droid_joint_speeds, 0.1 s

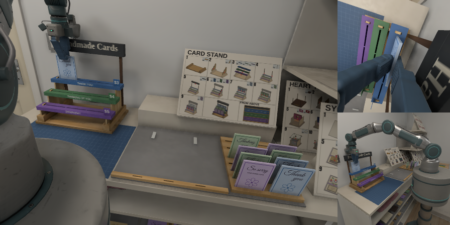R joints -3 57 50 0 72 114, 769 33 265, 1 -1 -100, 93 -36 1, 3. Torso joints 359. Base. Camera -216 -193 478, 86 -25 -45, -24 -97 8

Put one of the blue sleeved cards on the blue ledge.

[0.00, 0.01, -0.03, -0.01, 0.02, 0.00, 0.79, 0.000, 0.000, 0.000, 0.00]
